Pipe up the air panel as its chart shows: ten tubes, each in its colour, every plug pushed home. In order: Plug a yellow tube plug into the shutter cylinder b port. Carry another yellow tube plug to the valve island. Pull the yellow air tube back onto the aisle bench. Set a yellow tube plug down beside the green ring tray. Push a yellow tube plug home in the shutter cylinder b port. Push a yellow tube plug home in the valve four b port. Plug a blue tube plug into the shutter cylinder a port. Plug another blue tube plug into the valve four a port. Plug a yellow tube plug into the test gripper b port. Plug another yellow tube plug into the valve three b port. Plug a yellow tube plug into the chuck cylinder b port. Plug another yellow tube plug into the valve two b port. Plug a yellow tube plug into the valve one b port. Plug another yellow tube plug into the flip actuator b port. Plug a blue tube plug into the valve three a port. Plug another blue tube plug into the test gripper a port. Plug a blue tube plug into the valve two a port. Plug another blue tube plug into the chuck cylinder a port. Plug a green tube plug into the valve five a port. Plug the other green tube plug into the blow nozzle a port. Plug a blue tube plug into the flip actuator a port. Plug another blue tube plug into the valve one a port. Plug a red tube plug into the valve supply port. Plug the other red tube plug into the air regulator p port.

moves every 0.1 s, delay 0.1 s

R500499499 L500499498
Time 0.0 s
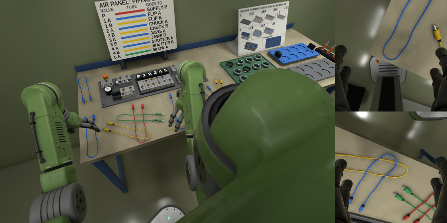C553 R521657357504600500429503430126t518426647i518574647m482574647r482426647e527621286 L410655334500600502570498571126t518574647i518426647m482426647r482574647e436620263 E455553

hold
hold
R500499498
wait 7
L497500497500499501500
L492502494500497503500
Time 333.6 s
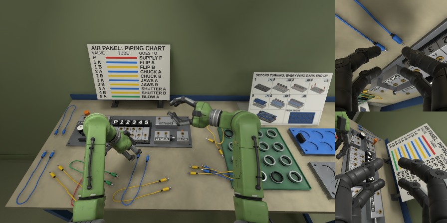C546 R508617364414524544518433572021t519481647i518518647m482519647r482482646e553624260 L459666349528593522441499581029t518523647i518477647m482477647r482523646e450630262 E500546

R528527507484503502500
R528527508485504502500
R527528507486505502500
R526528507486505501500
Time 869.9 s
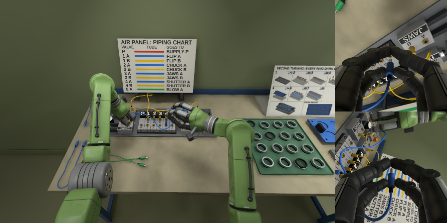C546 R505623363422530554468405507000t519493646i518506646m482512647r482488647e552635256 L448651379512597519419498559000t518506646i518494646m482486647r482510647e448619297 E500546

R501509498508500484500 L485492511500498500500
R501509498507500484500 L486493510500498500500
R500510498506500483500 L487493509
R500510499505499483500 L489495508500498500500
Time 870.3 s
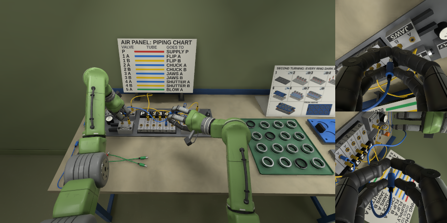C546 R506627362429541557449414498000t519493646i518506646m482512647r482488647e551635255 L443648384512597519418499558000t518506646i518494646m482486647r482510647e446616301 E500546

R499510499504499483500 L491495506
R499510499504500483500 L493496505
R498511498503501483500
R497511498502501482500
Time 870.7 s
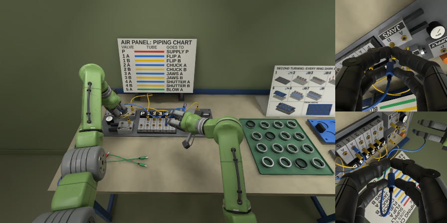C546 R506633363440553560430429493000t519493646i518506646m482512647r482488647e550635255 L439647387512597519417499556000t518506646i518494646m482486647r482510647e444613304 E500546

R496511499501501482500
R495511500500501482500
R494511500499501483500
R494511500498501483500 L500499499
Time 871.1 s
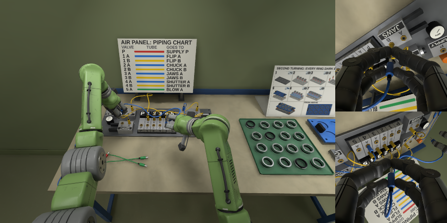C546 R504638363457566561414450494000t519493646i518506646m482512647r482488647e548634256 L439647387512597519417499556000t518506646i518494646m482486647r482510647e444613304 E500546

R494511500497501483500
R493512500495502483500
R493512500493502483500
R493512501492501484500
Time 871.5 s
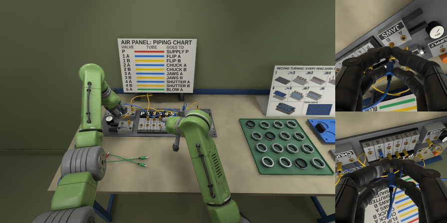C546 R502645363478580556403475498000t519493646i518506646m482512647r482488647e543631263 L439647387512597519417499556000t518506646i518494646m482486647r482510647e444613304 E500546

R492513502491501485500
R492513502490501486500
R493512502489500488500
R493511501489500490500
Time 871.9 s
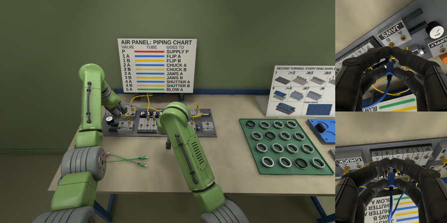C546 R500650364494588546400493501000t519493646i518506646m482512647r482488647e538627269 L439647387512597519417499556000t518506646i518494646m482486647r482510647e444613304 E500546

R494509500491500493500
R496506500493500496500
R499503499496500498500
hold
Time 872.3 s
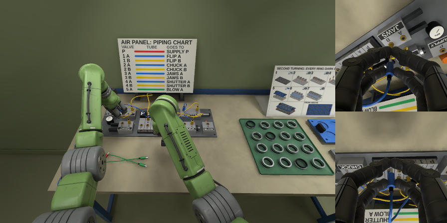C546 R498654364502594535400502501000t519493646i518506646m482512647r482488647e533622276 L439647386512597519417499556000t518506646i518494646m482486647r482510647e444613303 E500546

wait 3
L501499499
R501499499 L502499499
hold
hold
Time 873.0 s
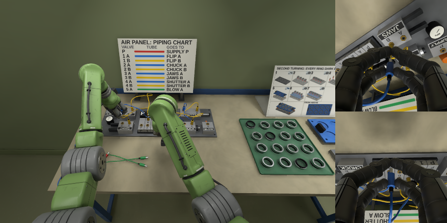C546 R498654364503594535400503501000t519493646i518506646m482512647r482488647e533622277 L439647387512597519417499556000t518506646i518494646m482486647r482510647e444613304 E500546

hold
R501499499
hold
R500499500500501500500
R498500501501503500500
R496500502501506500500
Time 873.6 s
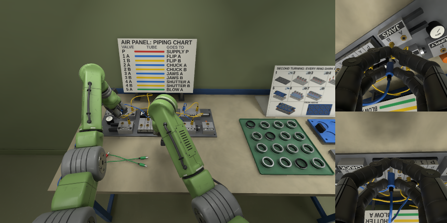C546 R498654364503594535400503502000t519493646i518506646m482512647r482488647e532622277 L440647387512597519417499556000t518506646i518494646m482486647r482510647e444613304 E500546

R494501503501510500500
R492501505502512500500
R491502506502512499500
R491502507502511499500
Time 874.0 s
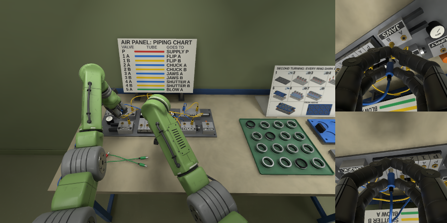C546 R495655367509593536401503517000t519493646i518506646m482512647r482488647e529621279 L440647387512597519417499556000t518506646i518494646m482486647r482510647e444613304 E500546

R492503509502512500500
R492505510502512500500
R491506512502512500500
R492507514502510499500
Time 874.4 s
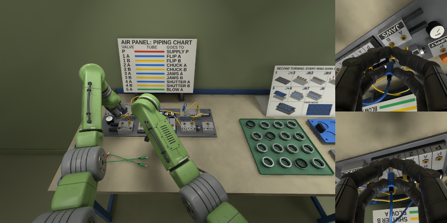C546 R491658372517592535407503535000t519493646i518506646m482512647r482488647e523617285 L440647387512597519417499556000t518506646i518494646m482486647r482510647e444613304 E500546

R494508516501508500500
R497508518501506500500
R499508519
R501509519
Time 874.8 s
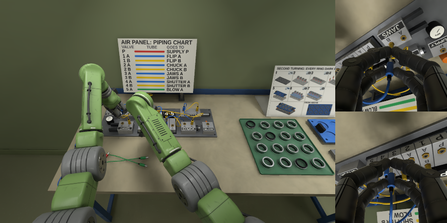C546 R489661379521592534410504544000t519493646i518506646m482512647r482488647e520614290 L440647386512597519417499556000t518506646i518494646m482486647r482510647e444613303 E500546

R502509519
R502510517
R502512513
R502513508
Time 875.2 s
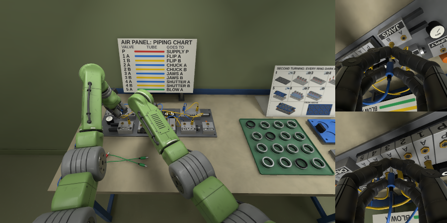C546 R489665386521592534410504544000t519493646i518506646m482512647r482488647e518611296 L440647386512597519417499556000t518506646i518494646m482486647r482510647e444613303 E500546

R502511503
R501507499
R501502499
hold
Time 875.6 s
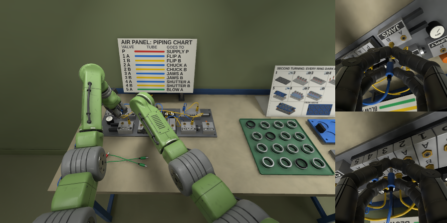C546 R489670388520592534410504544000t519493646i518506646m482512647r482488647e518611298 L440647386512597519417499556000t518506646i518494646m482486647r482510647e444613303 E500546

hold
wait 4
R501500498
R501502497
R501504497
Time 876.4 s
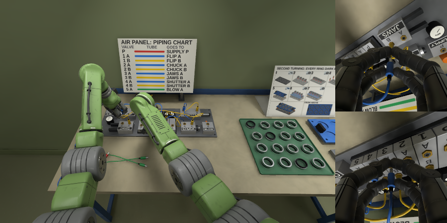C546 R489670388520592535410503544000t519493646i518506646m482512647r482488647e518611298 L440647386512597519417499556000t518506646i518494646m482486647r482510647e444613303 E500546

R501504498
R501504499
R501504499
R501504499
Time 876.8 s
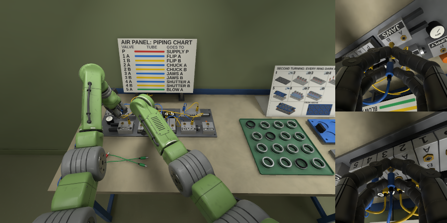C546 R489672388520592535410504544000t519493646i518506646m482512647r482488647e518612298 L440647386512597519417499556000t518506646i518494646m482486647r482510647e444613303 E500546

R501505498
hold
hold
hold
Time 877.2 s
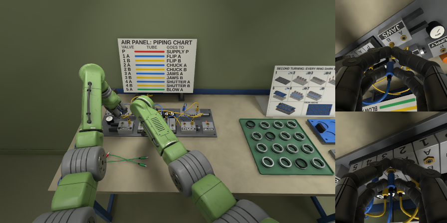C546 R489673388520591535410503544000t519493646i518506646m482512647r482488646e518612298 L440647387512597519417499556000t518506646i518494646m482486647r482510647e444613304 E500546

hold
hold
Rt500500499i500499499m500495498r500505498
Rt500495500i500505500m500500499r500500499
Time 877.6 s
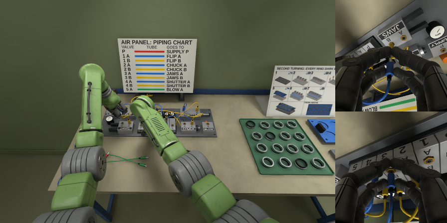C546 R489673388520591535410503544000t519493646i518506646m482512647r482488646e518612298 L440647387512597519417499556000t518506646i518494646m482486647r482510647e444613304 E500546

Rt500491501i500509501m500504500r500497500
R502500499i500509501m500504500r500497500
Rm500504501r500497501
Rm500502500
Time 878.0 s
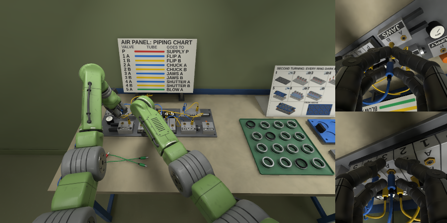C546 R489674388520592535410504544013t519485647i518514646m482515646r482485646e518613297 L440647386512597519417499556000t518506646i518494646m482486647r482510647e444613303 E500546

Rr500499500
hold
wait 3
R501496499496500502500
R501493500493500504500
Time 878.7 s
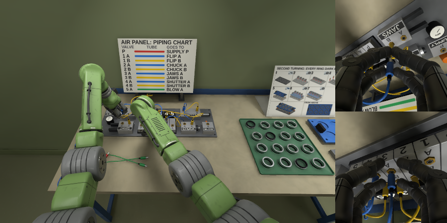C546 R489674388520592534410504544016t519484647i518516647m482517646r482484646e518612298 L440647386512597519417499556000t518506646i518494646m482486647r482510647e444613303 E500546

R502490501491500505500
R502492500490500505500
R502491501490500505500
R502491500491500505500
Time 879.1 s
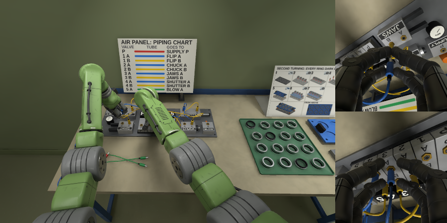C546 R489670388514597522410503543016t519484647i518516647m482517646r482484646e518606303 L440647386512597519417499556000t518506646i518494646m482486647r482510647e444613303 E500546

R502493499494500504500
hold
hold
hold
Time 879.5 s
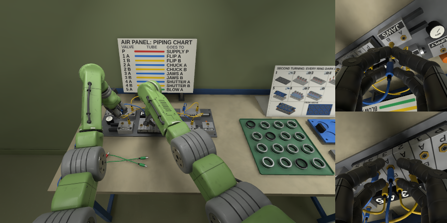C546 R489669388510598515410502543016t519484647i518516647m482517646r482484646e519600307 L440647386512597519417499556000t518506646i518494646m482486647r482510647e444613303 E500546

hold
hold
hold
R502500498
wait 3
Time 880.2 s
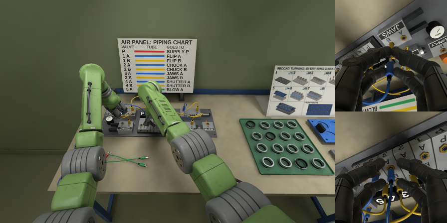C546 R489669388510598515410503543016t519484647i518516647m482517646r482484646e519600307 L440647386512597519417499556000t518506646i518494646m482486647r482510647e444613303 E500546

R501498498
R501497497
hold
hold
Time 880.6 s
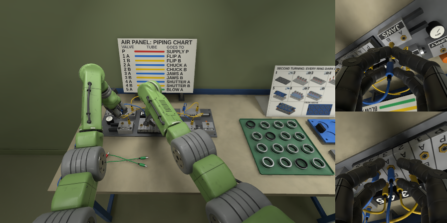C546 R489668388510598515410502543016t519484647i518516647m482517646r482484646e519600307 L440647386512597519417499556000t518506646i518494646m482486647r482510647e444613303 E500546

hold
Rt500504500i500497500m500498500r500502500
Rt500506500i500495500m500495500r500505500
Rt500506500
Rt500506500i500495500m500495500r500505500
Rt500506500i500495500m500495500r500505500
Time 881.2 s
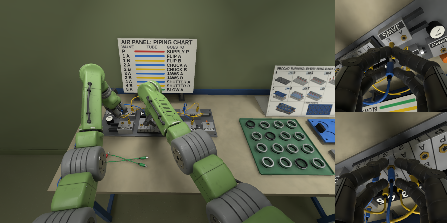C546 R489668388510598515410502543005t519490647i518512647m482512647r482488646e519601307 L440647386512597519417499556000t518506646i518494646m482486647r482510647e444613303 E500546

Rt500505500i500495500m500495500r500505500
Ri500495500m500499500r500501500
R501502498t500504498i500495498m500494498r500506498
R501504498t500512493i500483491m500483491r500517491
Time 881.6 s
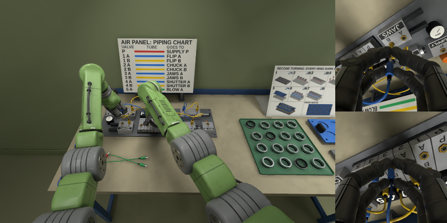C546 R489668388510598515410502543000t519494647i518508647m482510647r482490647e519600307 L440647386512597519417499556000t518506646i518494646m482486647r482510647e444613303 E500546

R501505498t500520488i500472482m500471483r500529483
R502506498t500526483i500465475m500464476r500536476
R502508497t500525484
R501510497
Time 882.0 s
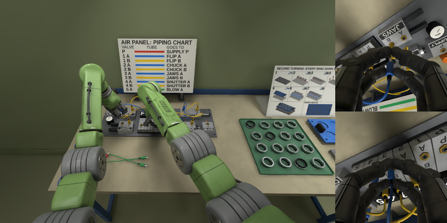C546 R489669388510598515410502543000t519497646i518506646m482508646r482492646e519601307 L440647387512597519417499556000t518506646i518494646m482486647r482510647e444613304 E500546

R501512497
R502514497
R502515497
R501516496
